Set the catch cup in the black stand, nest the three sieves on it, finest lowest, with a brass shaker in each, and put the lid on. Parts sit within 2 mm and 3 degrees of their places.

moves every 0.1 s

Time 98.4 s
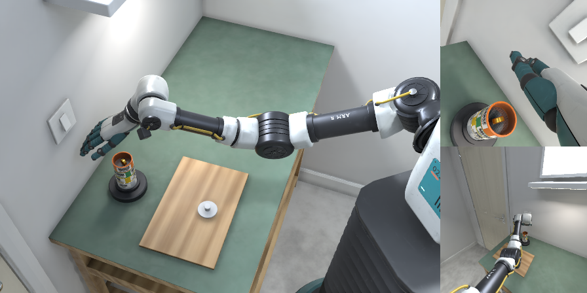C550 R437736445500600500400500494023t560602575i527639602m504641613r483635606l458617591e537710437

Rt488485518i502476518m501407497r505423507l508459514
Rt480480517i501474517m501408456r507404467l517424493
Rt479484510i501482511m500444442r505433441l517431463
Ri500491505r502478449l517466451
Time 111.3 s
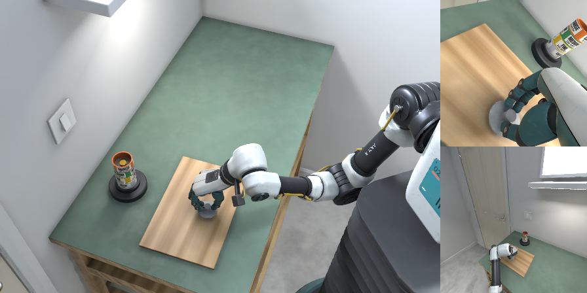C550 R495766422500600500401500512017t515531624i523563625m506563626r490540566l479539560e588754433

Rt500504500i500495500m500494500
Rt500504500i500495500m500494500
Rt500504500i500495500m500494500
Rt500499500i500495500m500500499
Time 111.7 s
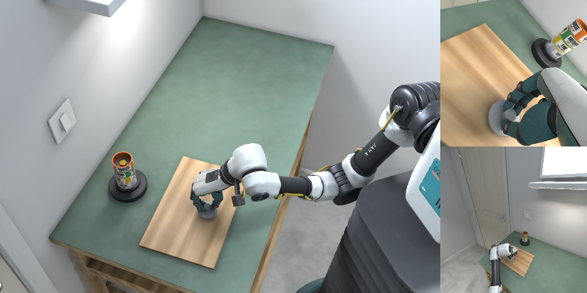C550 R495766422500600500401500512011t515532625i524558626m506558626r490540566l479539560e588754433

Rt500504499i500499500m500498499
Rt501510497i499498499m500496498r500500498l500500499
Rt501514496i499497498m500493498r500500497l501500497
Rt501510497m500494498
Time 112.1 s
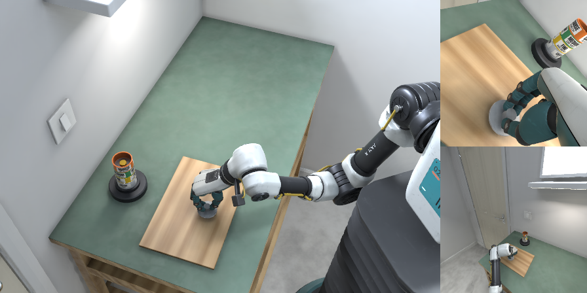C550 R495766422500600500401500512008t515534624i523558625m507557626r490540564l479539558e588754433

Rr500500497l501501497
Rr500500497
Rl500500498
R500494499r500500497l500500498
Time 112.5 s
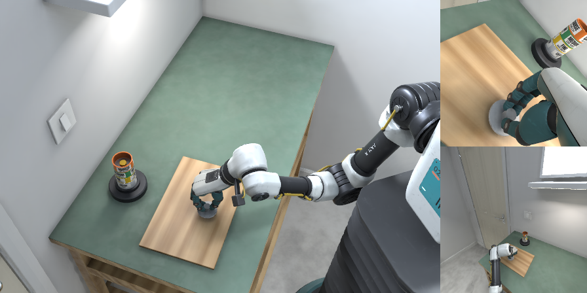C550 R495766423500600500401500512008t516534624i524558625m507557626r490540561l479540555e588754433

R500486499
R496475501r500501497l500501498
R489466504
R476464509
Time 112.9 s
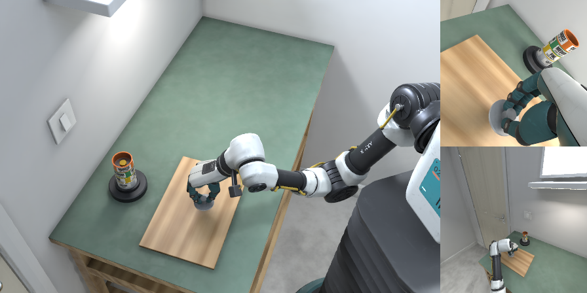C550 R492756424500600500401500512008t516534624i524558625m507557626r490541558l479541553e582752433

R464468513m499494497r500501498l500501498
R456473516
R453474517
R453474517t500510497i499495498r499501499
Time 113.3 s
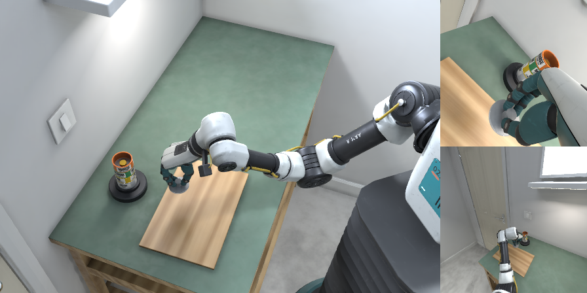C550 R473745430501600500401501512008t516534624i524558625m506557626r490542556l478542551e565742438

R453473517t500511497m500494497r499502499
R454473517t500512496i499494498m500493497
R454472519
R455473519
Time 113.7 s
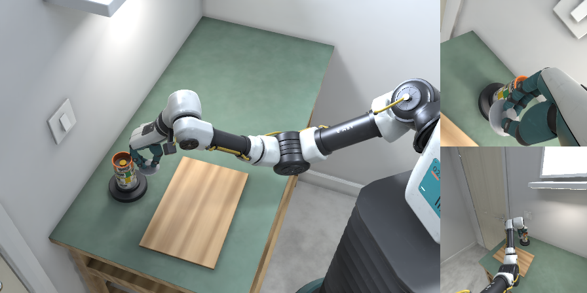C550 R454735438501600500401501512008t516535624i524557625m507557626r490543556l478542551e549728438

R454472520
R459480516
R466494512
R478508507
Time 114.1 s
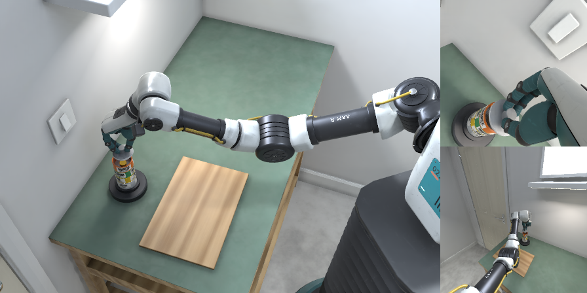C550 R438730445501600500401501512008t516535624i524557625m507557626r490543556l478542551e537710435

R490514502
R499513499
Rt500508498i499497499m499495498
hold
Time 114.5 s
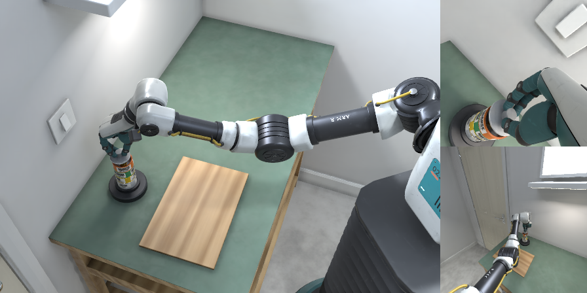C550 R437735445500600500401500512008t515534624i524558625m506557626r490543556l478542551e537710434

hold
hold
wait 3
R503498499
hold
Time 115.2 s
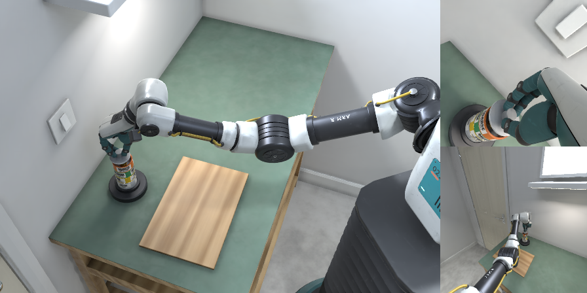C550 R437735445500600500401500512008t515534624i523558625m506557626r490543556l478542551e537710434

hold
hold
R502499499501500501500
R503500498502500502500
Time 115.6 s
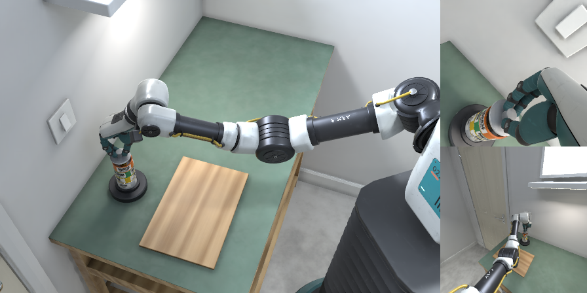C550 R437735445499600501401499512008t515534624i523558625m506557626r490543556l478542551e537710434

R504502498503500502500
R504502499504500502500
R504502499t499508498
R503503499
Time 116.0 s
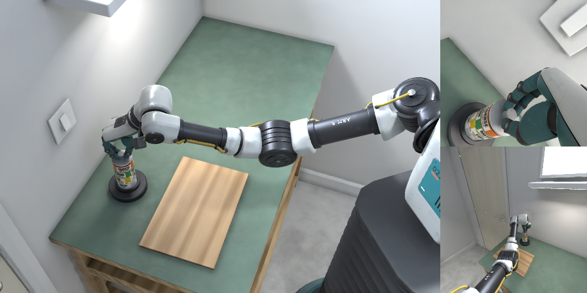C550 R438737444497600505401497512008t515534624i523558625m506557626r490543556l478542551e539714434

R502502499
R501503499
R501502499
hold
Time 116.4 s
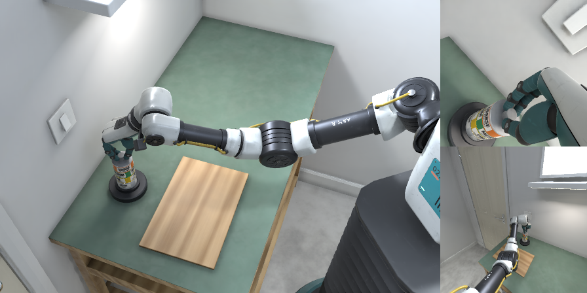C550 R438738444497600505401496512008t515534624i523558625m506557626r490543556l478542551e539715434

R502500499t500509497m500494497
Rt500510497i499496499
Rt500512496i499495498m500493497
Rt500509497i500496499m500495498
Rt500503499i500499499m500498499
Rt500499500i500502500m500501500
Rt500497500i500504500m500503500
Rt500495500i500505500m500505500
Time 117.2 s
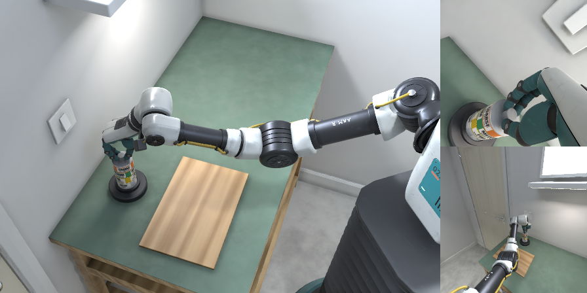C550 R438738444497600505401496512011t515533624i524559625m506559626r490543556l478542551e539715434

Rt500485500i500514501m500516500r500498504l500498504
Rt500484500i500511501l500499503
Rt500484500i500508500m500509500r500498507l501498506
Rt501490500m500502500r500500504
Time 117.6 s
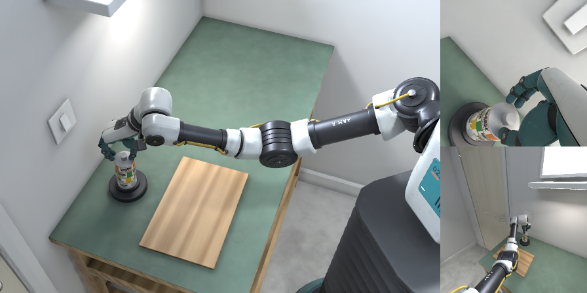C550 R438738444497600505401497512039t515519624i524571626m506573626r490541560l478540555e539715434

Rt501494500m500499500r500500504l500500503
R502497499t501498500l500500502
R502489499t500501500r500500502
R504479499t500503500r500500502
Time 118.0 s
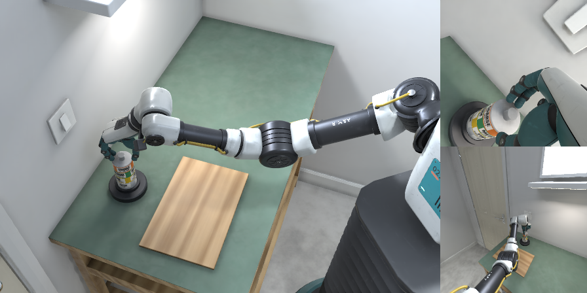C550 R438738444498600505401497512043t515514624i524572625m506573626r490541564l478539558e539714434

R514468499t500506501l501500501
R526464498t500506501r500499501
R538468496
R542478494
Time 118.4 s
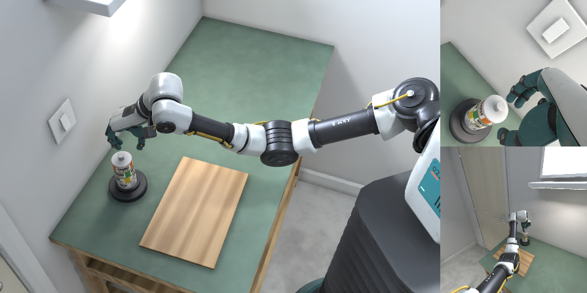C550 R446725444496600505401496512037t516520625i524572625m506572626r490540566l479539559e541717437

R537486495
R527490497
R515494498
hold
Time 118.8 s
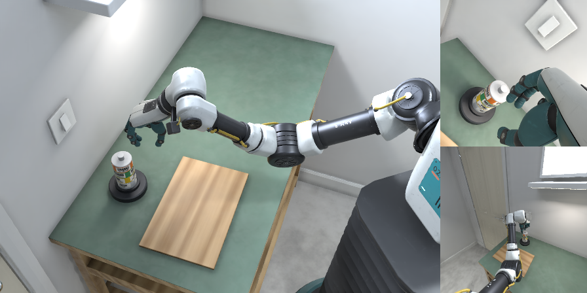C550 R458721442496600505401496512037t516521625i524572625m506572626r490540566l479539559e545723440

hold
hold
hold
hold
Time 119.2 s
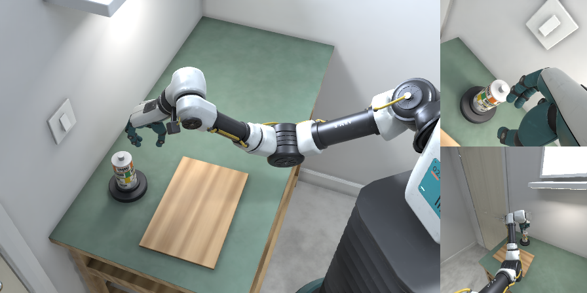C550 R458721442497600505401497512037t516521625i524572625m506572626r490540566l479539559e545723440

hold
hold
hold
hold
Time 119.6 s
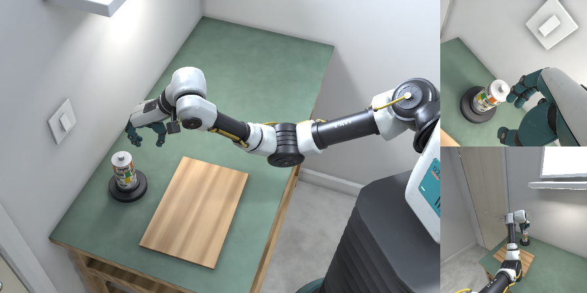C550 R458721442497600505401497512037t516521625i524572625m506572626r490540566l479539559e545723440

hold
hold
hold
hold
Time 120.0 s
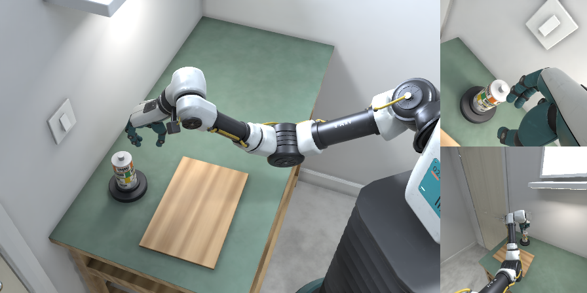C550 R458721442497600505401497512037t516521625i524572625m506572626r490540566l479539559e545723440

done
